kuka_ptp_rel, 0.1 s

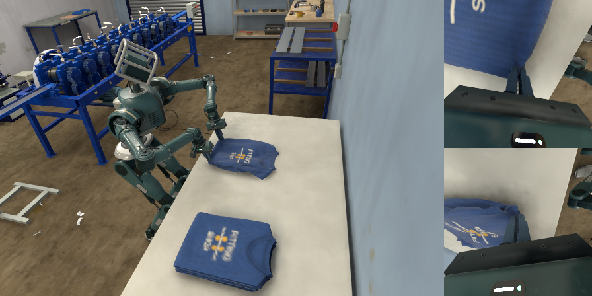R joints 85 46 -92 115 -103 67 -21, 449 -107 845, 22 27 -94, -97 1 -23, 5. L joints 90 36 -97 110 -105 75 -14, 461 93 844, 24 -9 -97, -97 1 -24, 4. Torso joints 308. Base. Camera 922 -1299 1817, -25 77 -58, 96 26 -7

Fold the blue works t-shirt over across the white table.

R: PTP_REL {A1 -0.33, A2 0.97, A3 -0.38, A4 2.49, A5 -3.46, A6 -0.51, A7 2.01}
R: GRIP(0.0)
L: PTP_REL {A1 -0.06, A2 0.41, A3 -0.49, A4 2.25, A5 -3.02, A6 -0.12, A7 2.19}
L: GRIP(0.0)
